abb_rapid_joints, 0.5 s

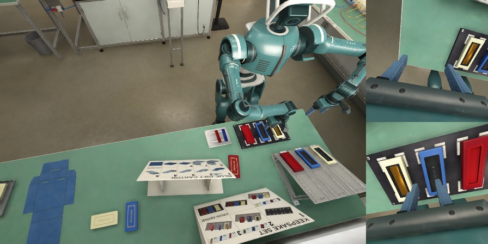R joints 81 12 -103 103 -102 77 -87, 356 17 80, 1 0 -100, 0 -100 0, 36. L joints 94 68 -102 127 86 -82 59, 354 265 166, 0 0 -100, 0 -100 0, 82. Torso joints 455. Base. Camera 690 -608 990, -46 10 -88, 21 98 1
T_ROB_R: MoveAbsJ [81.1,12.1,-103.4,103.1,-102.5,77.3,-86.7], vmax, fine, tool0;
T_ROB_R: g_MoveTo 35.8;
T_ROB_L: MoveAbsJ [94.0,68.2,-102.0,127.2,86.0,-82.4,58.9], vmax, fine, tool0;
T_ROB_L: g_MoveTo 82.1;
Set_torso [454.8];
Set_base [0.0,0.0,0.0];

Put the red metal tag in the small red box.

T_ROB_R: MoveAbsJ [84.4,35.1,-108.5,119.6,-105.0,73.7,-93.3], vmax, fine, tool0;
T_ROB_L: MoveAbsJ [94.3,68.2,-101.8,127.2,86.4,-82.8,59.0], vmax, fine, tool0;
Set_torso [452.0];
